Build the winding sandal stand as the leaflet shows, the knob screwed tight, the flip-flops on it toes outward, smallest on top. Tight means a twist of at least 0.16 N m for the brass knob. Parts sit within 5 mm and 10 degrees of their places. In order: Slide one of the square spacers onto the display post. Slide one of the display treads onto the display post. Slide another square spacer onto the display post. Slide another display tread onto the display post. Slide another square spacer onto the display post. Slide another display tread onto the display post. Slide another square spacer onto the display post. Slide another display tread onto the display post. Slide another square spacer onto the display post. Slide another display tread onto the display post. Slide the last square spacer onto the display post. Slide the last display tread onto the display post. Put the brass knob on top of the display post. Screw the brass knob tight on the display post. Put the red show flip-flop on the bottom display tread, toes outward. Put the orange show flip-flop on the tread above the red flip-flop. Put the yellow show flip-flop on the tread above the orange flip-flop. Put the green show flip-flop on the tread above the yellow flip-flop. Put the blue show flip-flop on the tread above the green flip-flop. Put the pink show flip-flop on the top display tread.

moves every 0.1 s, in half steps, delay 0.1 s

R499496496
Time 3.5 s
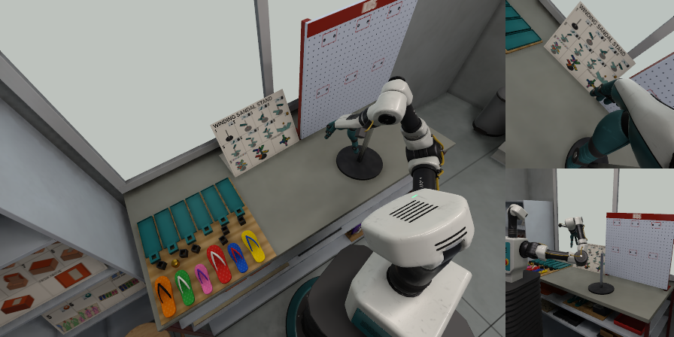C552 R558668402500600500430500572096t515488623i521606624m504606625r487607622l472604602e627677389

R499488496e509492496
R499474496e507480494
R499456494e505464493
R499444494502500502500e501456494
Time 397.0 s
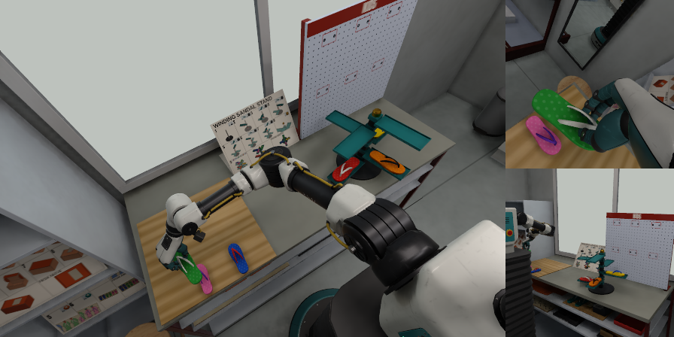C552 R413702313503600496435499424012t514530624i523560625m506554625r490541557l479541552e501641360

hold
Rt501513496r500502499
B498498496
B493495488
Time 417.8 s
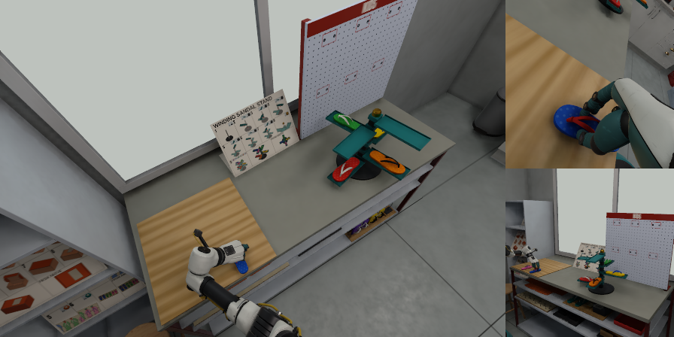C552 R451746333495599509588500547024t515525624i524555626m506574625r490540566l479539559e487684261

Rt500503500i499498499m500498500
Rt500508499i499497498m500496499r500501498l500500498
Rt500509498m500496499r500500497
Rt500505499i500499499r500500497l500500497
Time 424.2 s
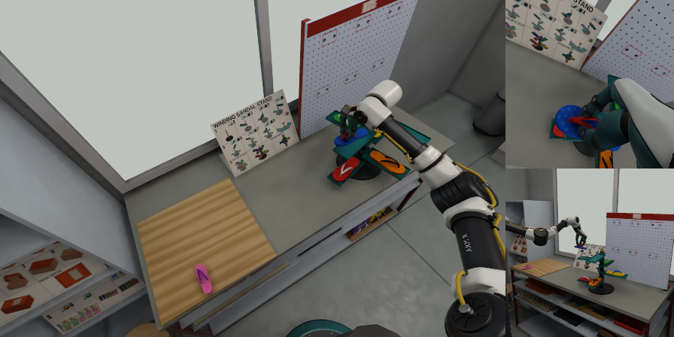C552 R565666412499599485467514593012t516531624i524553626m506564624r490543556l478542551e607639325

R551526544516468507500
R550558530520472508500t503513496i497490496
R540568516515482505500
R524560507509492502500
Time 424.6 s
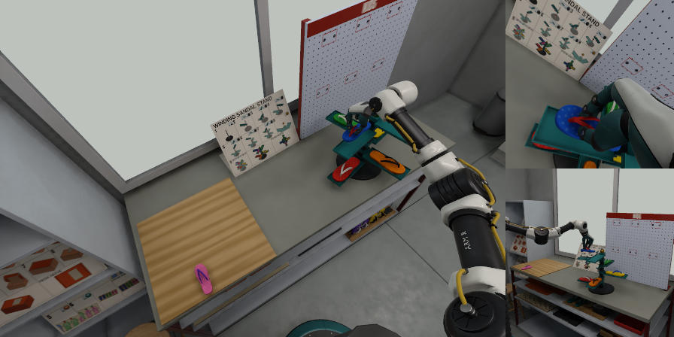C552 R577676422495600496446501584012t516531624i524553626m506564624r490543556l478542551e606637325

R506550501504496501500
R500534498
R499518496
hold
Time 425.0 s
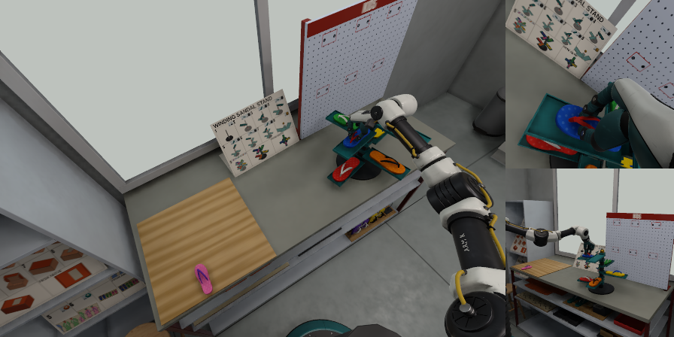C552 R578684423495600497444499583012t516531624i524553626m506564624r490543556l478542551e605640325

hold
hold
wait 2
R498494492
hold
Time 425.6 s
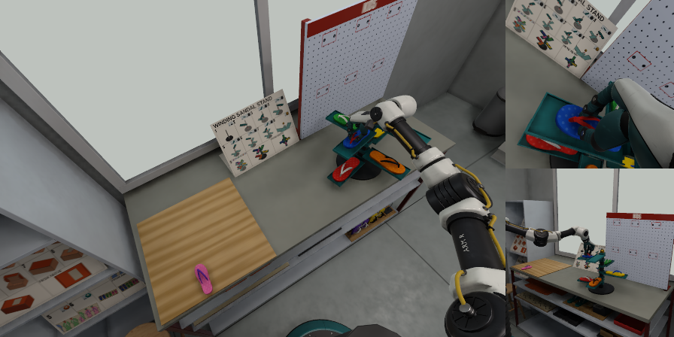C552 R578684423495600497444499583012t516531624i524553626m506564624r490543556l478542551e605640325

hold
hold
R499498494502498502500t502512497i498490497m500499500
R498498492502494502500
R498498492502492500500
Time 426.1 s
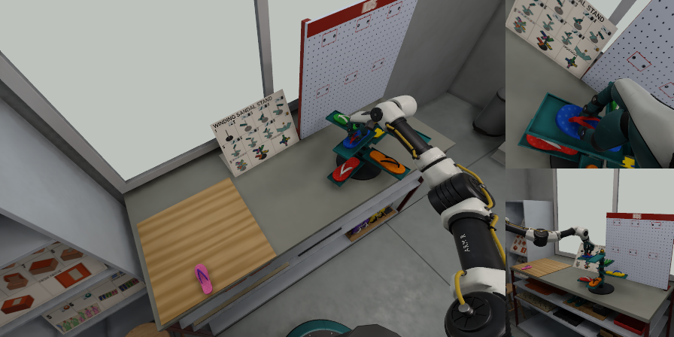C552 R577684422494600498443498582012t516531624i524554627m506564624r490543556l478542551e607640324

R498500492502492500500i497487494
R498502492502492502500
R498504492502494502500
R499506494t503513496i496491496
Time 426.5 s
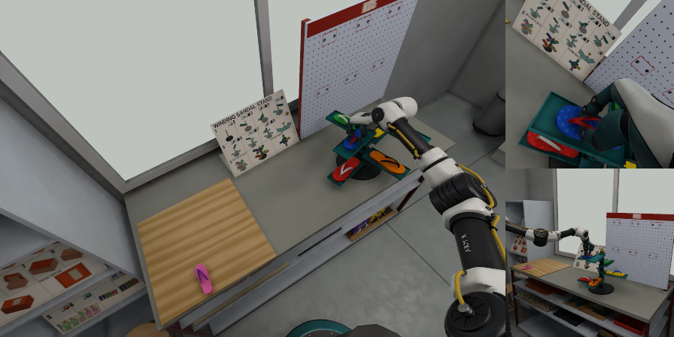C552 R577685422494600499439497579012t515531624i525552626m507564624r490543556l478542551e607640324

R499510494500498500500
R499506494
Ri498491497
hold
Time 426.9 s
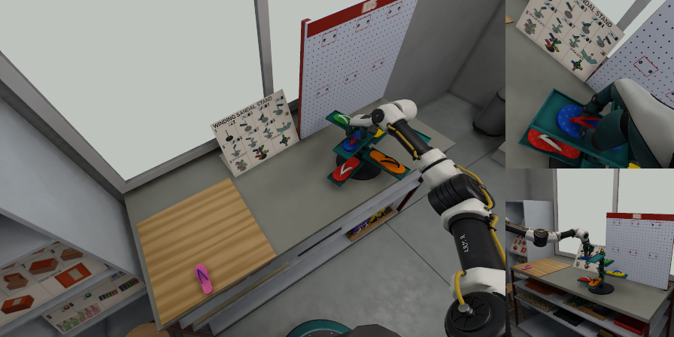C552 R577688422494600499438497578011t514532624i524553626m506564624r490543556l478542551e606641324

hold
hold
Rt502506498i498495498
Rt500499500i499500500m500499500
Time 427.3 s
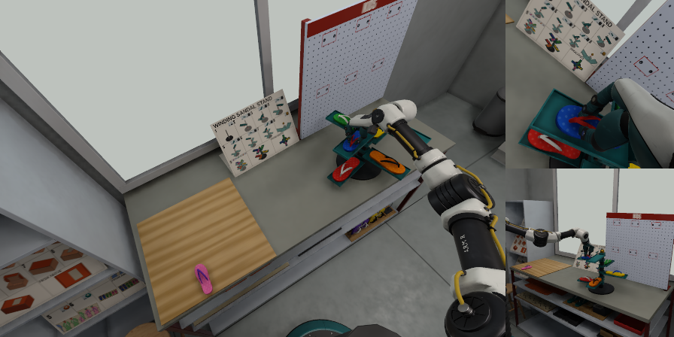C552 R577688422494600499438497578011t515532624i525553626m507564624r490543556l478542551e606641324

Rt500498500i500502500m500502500
Rt500496500i500504500m500505500
Rt500490500i501514499m500512500r500499502l500499501
Rt501475500i501529499m500522501r500496504l501497503
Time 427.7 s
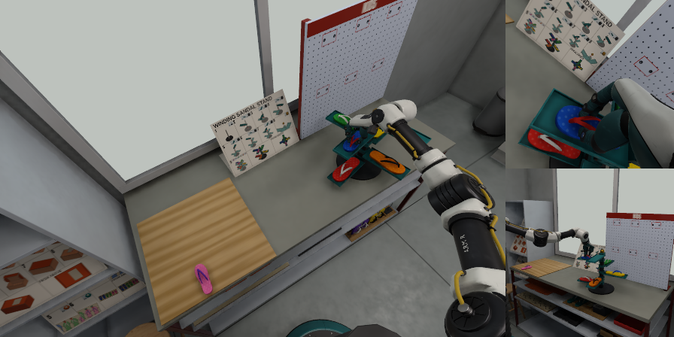C552 R577688422494600499438497578018t514529624i525556626m507568624r490543556l478542551e606641324

Rt501481501i500522500m500516501r500499505l500499504
Rt500490500i498516499m500506500r500499503l500499503
Rt500499500m500499500r500501505l500499506
Rt500501500i499503500
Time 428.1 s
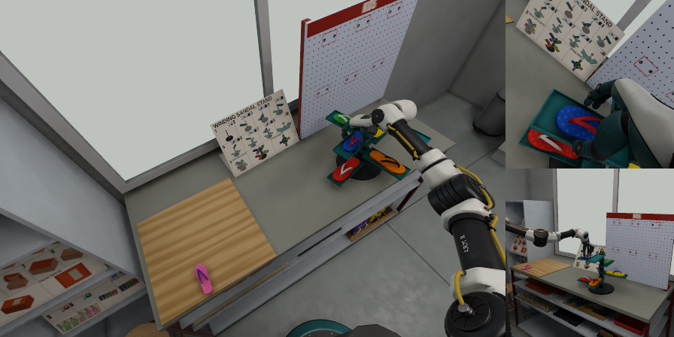C552 R577688422494600499438497578059t515509624i524582625m507584625r490541561l478540555e606641324

hold
Rr500500502l501500501
hold
Rr500499501
Rr500499501
R499484494
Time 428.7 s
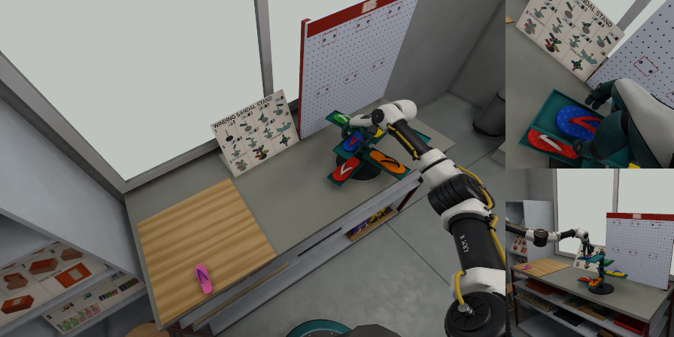C552 R577688422494600499438497578059t515510624i524584626m507584625r490541565l479539559e606641324

R499462494
R491440488500498500500
R476424477500492498500
R455436457501484496500
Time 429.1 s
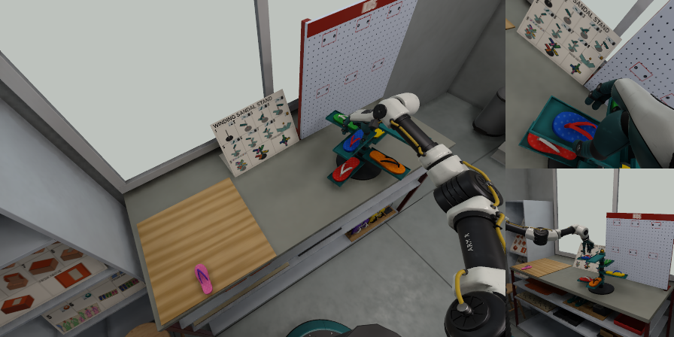C552 R575677420494600499436497576059t515510624i524584626m507584625r490540566l479539559e610636324

R428464436501474494500
R415504421501470494500
R416542416499470496500
R424572419500474498500
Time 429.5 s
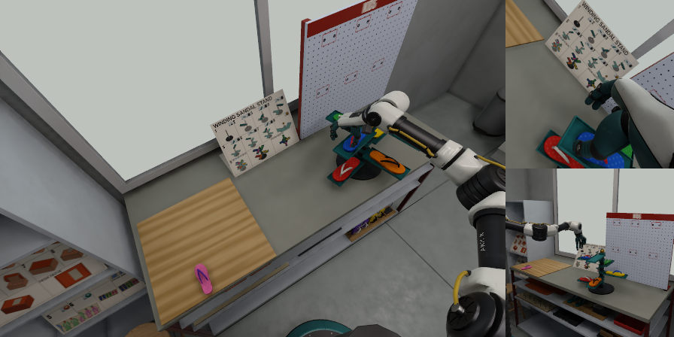C552 R561675408499600499423500564059t515510624i524584626m507584625r490540566l479539559e616630322

R432586427500476500500
R442594433500480500500
R449604438500482500500
R458608442500484500500
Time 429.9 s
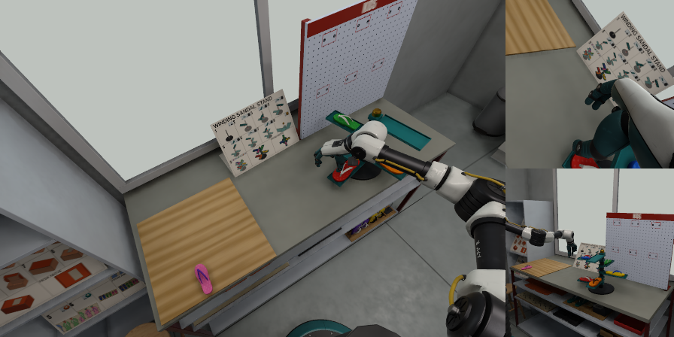C552 R546698391500600499413501549059t515510624i524584626m507584625r490540566l479539559e616643317

R459610446502484500500
R460606450502486500500
R463602453500488500500
R471584463500490500500
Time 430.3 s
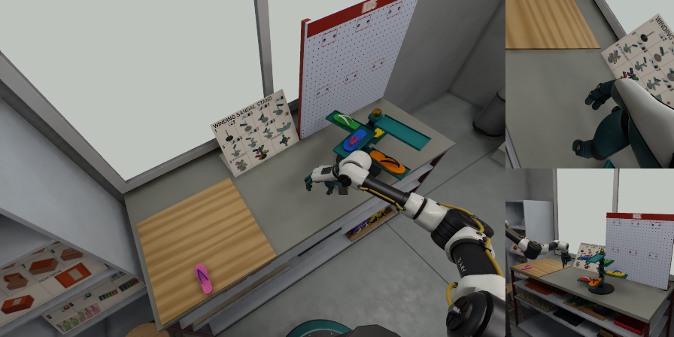C552 R539718382500600499409500541059t515510624i524584626m507584625r490540566l479539559e610660311

R477562472502492502500
R486536483
R496514491500498500500
hold
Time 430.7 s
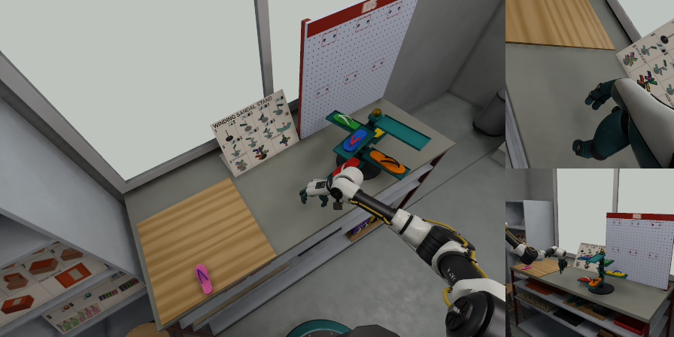C552 R535731377500600500407500536059t515510624i524584626m507584625r490540566l479539559e603671305

R500496498
hold
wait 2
R498498500
hold
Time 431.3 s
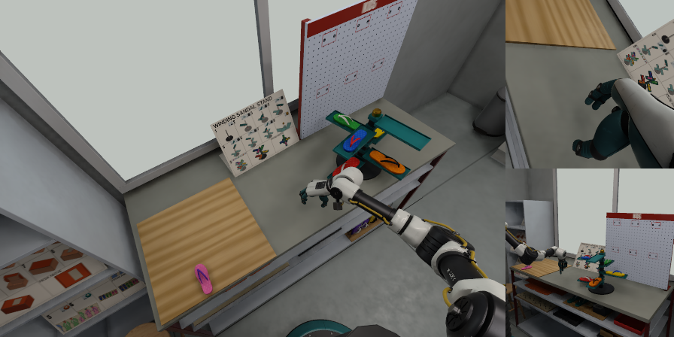C552 R535731377500600500407500536059t515510624i524584626m507584625r490540566l479539559e602671304

hold
hold
B500500502
B500500510
B500500521
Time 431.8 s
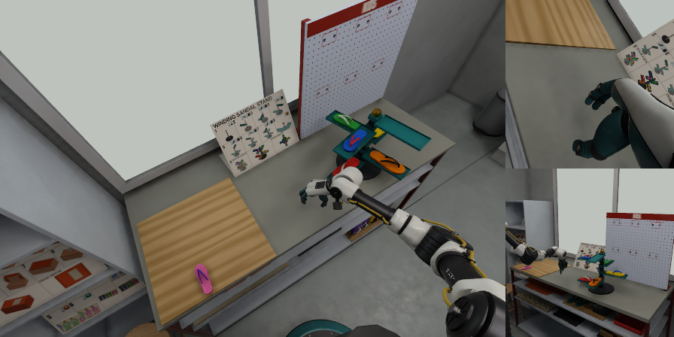C552 R534731377500600500407500536059t515510624i524584626m507584625r490540566l479539559e601671305

B500500531
B500500540
B500500550
B501500559
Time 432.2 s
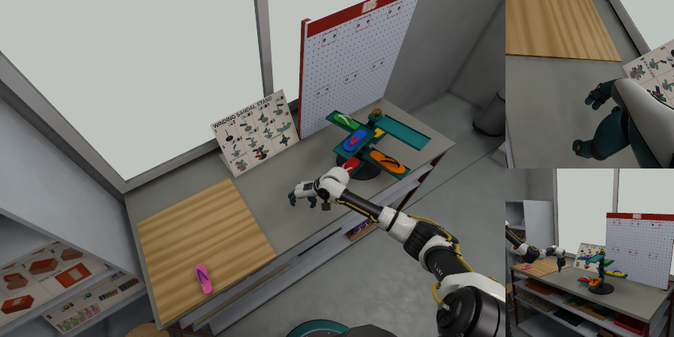C552 R521731376500600500404500528059t515510624i524584626m507584625r490540566l479539559e594671309

B501500565
B500500570
B500500575
B501500578
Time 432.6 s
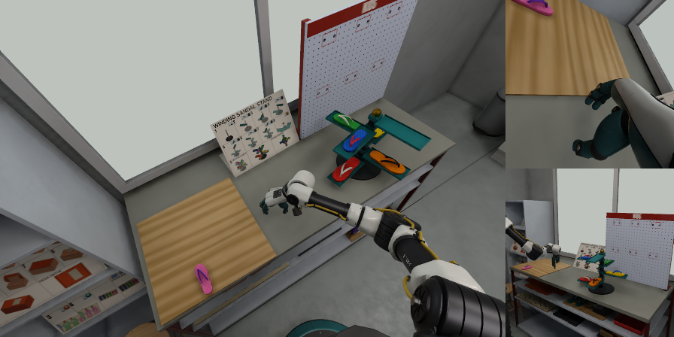C552 R490731368500600499400500508059t515510624i524584626m507584625r490540566l479539559e575671317

B501501580
B500501578
R500496498 B500500576
B500500573
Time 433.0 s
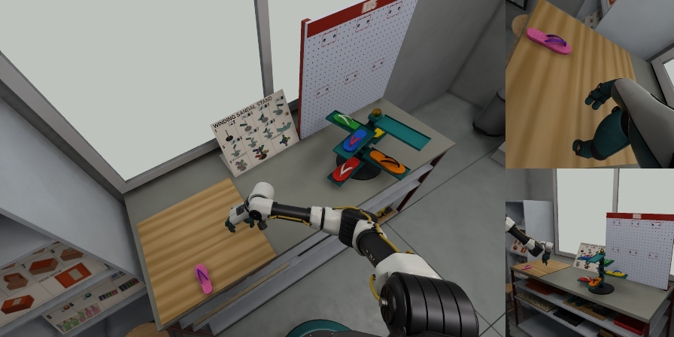C552 R452731349500600499402500482059t515510624i524584626m507584625r490540566l479539559e544671322

B500500568
B500500562
B501500553
B501500545
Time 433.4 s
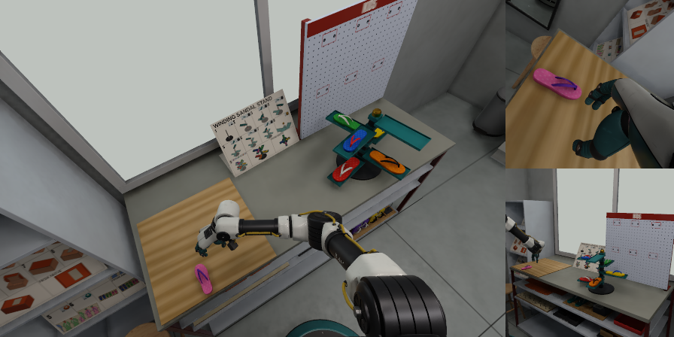C552 R430731330500600500407500464059t515510624i524584626m507584625r490540566l479539559e528671321

B500500535
B500500525
B500500515
hold
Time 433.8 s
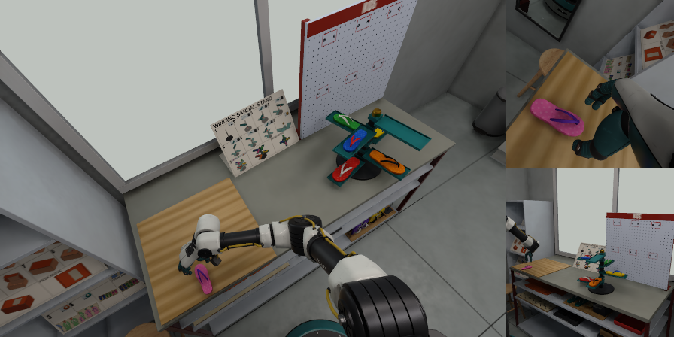C552 R418731317500600500411500454059t515510624i524584626m507584625r490540566l479539559e517671319

hold
hold
hold
hold
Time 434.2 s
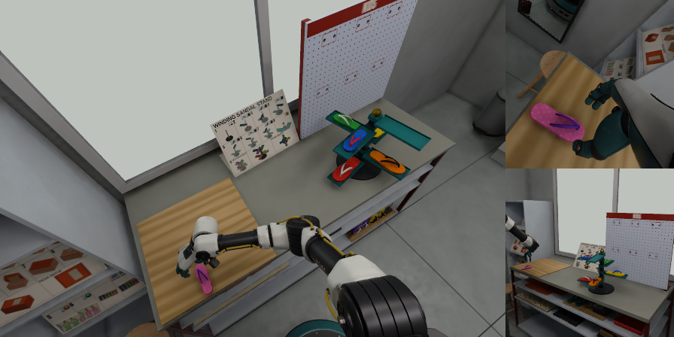C552 R417731316500600500412500453059t515510624i524584626m507584625r490540566l479539559e516671318

R499516494t500505500i500491500m500495500
R498538490500498500500i500490500
R497552488500496500500t500505500i500496500m500495500
R497552488t500504500i500497500m500495500
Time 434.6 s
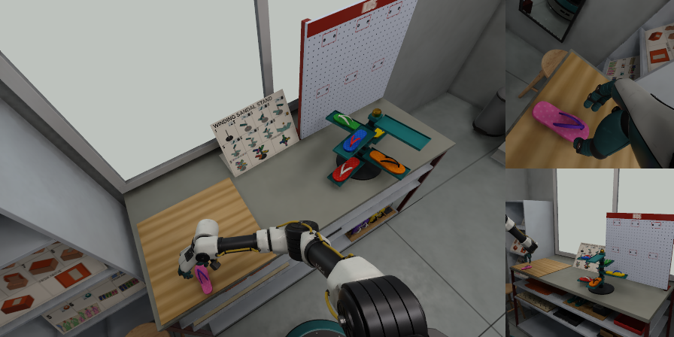C552 R417736315500600499412500452049t515514625i524576626m507579625r490540566l479539559e515673316

R498546492t500504500
R499534496t500504500m500497500
R502516498t500504499i500497499m500498499
R502504498t500500499i500500499m500499500
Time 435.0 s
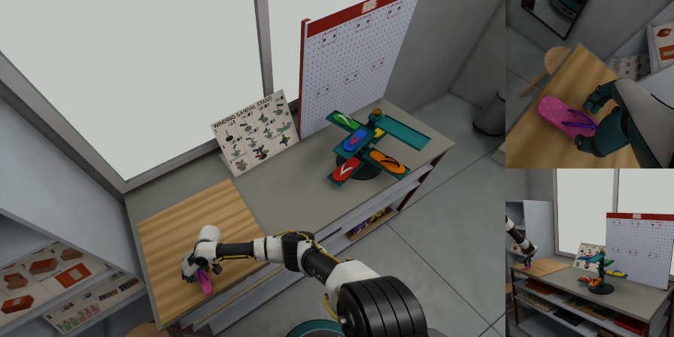C552 R416746314500600499413500452041t515518624i524574626m507575625r490540566l479539559e511677310

Rt500501500i500501500
R502496498
Rt500504500i500496500m500495500
Rt500504500i500495500
Rt500504500i500495500m500495500
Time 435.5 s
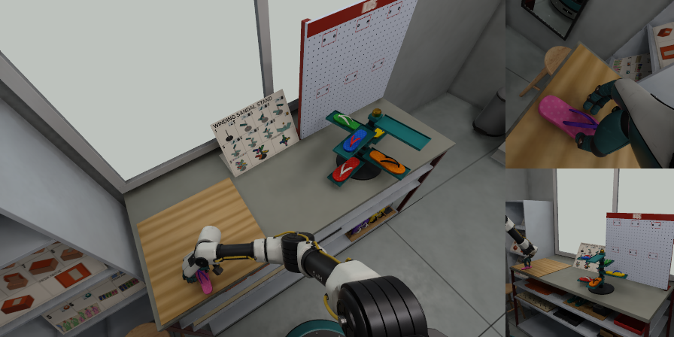C552 R416746313500600499413500452034t515522624i524571625m507570625r490540566l479539559e511677309

Rt500503500i500496500m500495500
Rt500503500i500495500m500495500
Rt500503500i500495500m500495500
Rt500504500i500495500m500495500
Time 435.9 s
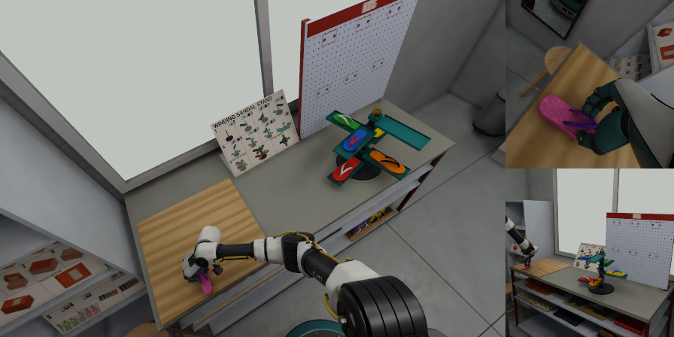C552 R416746313500600499413500452024t515525624i524565625m507564625r490540566l479539559e511677309

Rt500498500i500495500m500495500
Ri500495500m500495500
Ri500495500m500495500
Ri500495500m500495500
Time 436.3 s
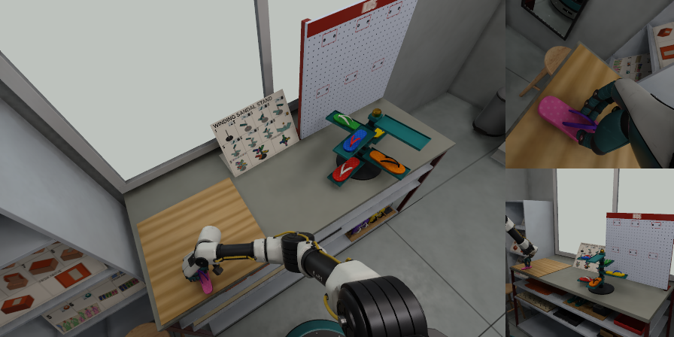C552 R416746313500600499413500452020t515524624i524560626m507559625r490540566l479539559e511677309

Ri500494500m500495500
Ri500494500m500495500
Rt500502500i500498500m500499500
Rt500508499i499498499m500499499r500500499
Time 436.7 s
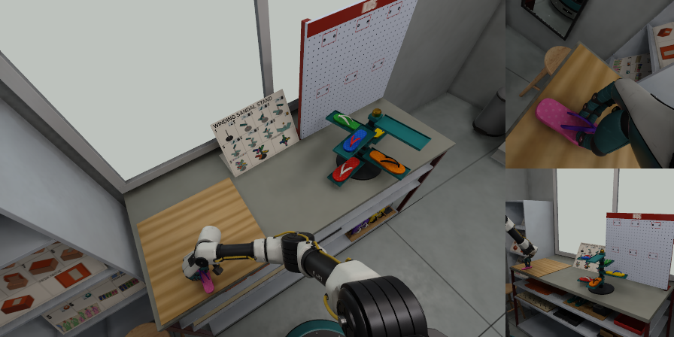C552 R416746314500600499413500452016t515522624i524555626m507553626r490540566l479539559e511677309

Rt501510498m499499498r500500497l500500498
Ri499497498m499497498
Rt501508499i499495498r500500497l501500497
Rt501508499m500496498r500500497
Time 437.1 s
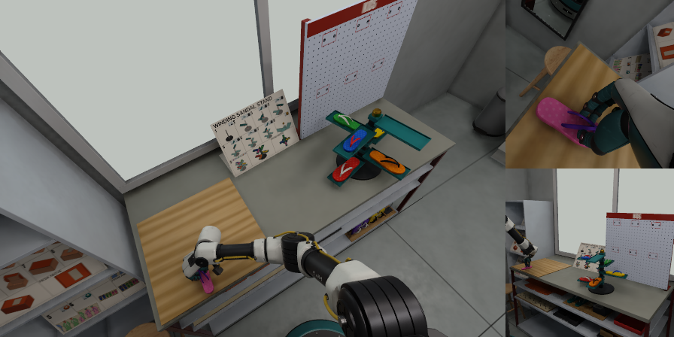C552 R416746314500600499413500452013t515526624i524556626m506554625r490540563l479539558e511677309

Rr500500497l501501497
Rt501510498i498493498m500494498r500500497
R502492498r500500497l500500498
R500472498500496498500l500500498
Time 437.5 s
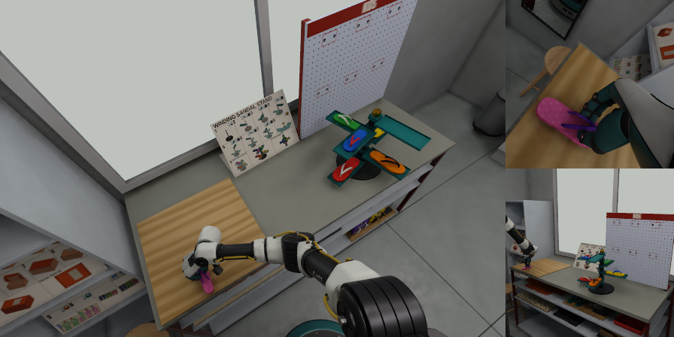C552 R416746313500600499413500452012t515526624i523555626m506552625r490540559l479540554e511677309

R500448500498490498500m500496498r500501498
R503424503496486499500
R515412505493486497500r499501498l500501499
R546422504495490497500t501512497i499493497m499496498r499501498
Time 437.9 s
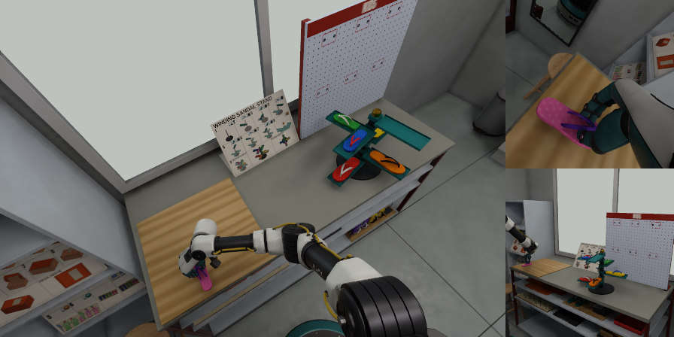C552 R417734314501600498416500445012t515526624i523555626m507552625r491541558l479540553e512674314

R578442501t501514497i499492497m499495498l500501499
R585458497t501515496i499491497r500502499l500501499
R576466493
R558474493
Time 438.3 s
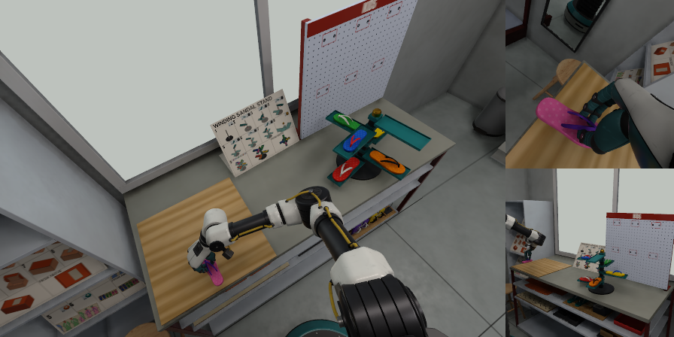C552 R433722315502600497418500443011t515527624i524555626m506552625r490543556l478541551e527649337

R538482494
R517490494
hold
hold
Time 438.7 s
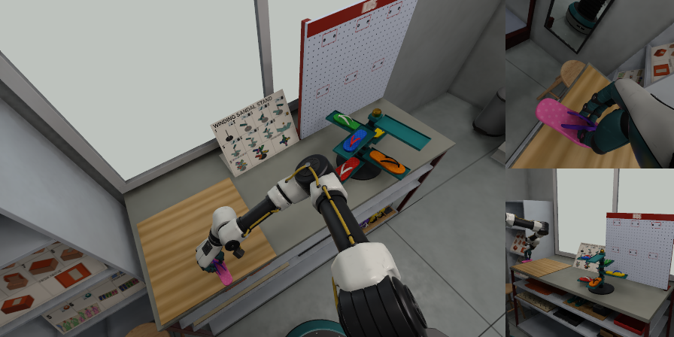C552 R438720314502600496418500443011t515527624i524555626m506552625r490543556l478541551e525634342

hold
hold
B500499498
B499498491
